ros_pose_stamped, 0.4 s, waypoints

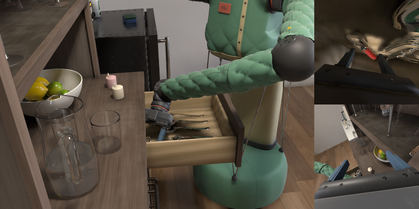R 652 -193 552, 81 40 -44, 43 -90 -3, 110. L 740 20 26, 74 19 -65, -29 96 -4, 69. Camera 1388 706 707, -63 -61 -49, -67 74 -5
right_pose: {position: {x: 0.6521, y: -0.1930, z: 0.5519}, orientation: {x: -0.830, y: -0.177, z: -0.513, w: 0.129}}
right_gripper: {position: 0.1100}
left_pose: {position: {x: 0.7398, y: 0.0205, z: 0.0256}, orientation: {x: -0.141, y: 0.896, z: 0.042, w: 0.419}}
left_gripper: {position: 0.0687}

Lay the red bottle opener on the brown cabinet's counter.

right_pose: {position: {x: 0.6520, y: -0.1931, z: 0.5521}, orientation: {x: -0.830, y: -0.177, z: -0.513, w: 0.129}}
left_pose: {position: {x: 0.7447, y: 0.0198, z: 0.0188}, orientation: {x: -0.122, y: 0.911, z: 0.083, w: 0.385}}
